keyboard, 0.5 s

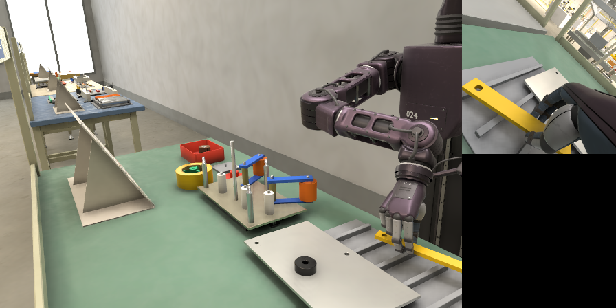R 303 391 608, 5 100 -6, -71 -1 -70, 16, tips 12 23 105, 19 52 106, 5 52 105, -8 34 53, -18 33 48. Base. Camera 445, -2 30 95, 100 7 0

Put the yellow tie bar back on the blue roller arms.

> a76 r38 w74 e4 x15 index 0 -1 0 ring -1 0 -3 little 0 1 -4
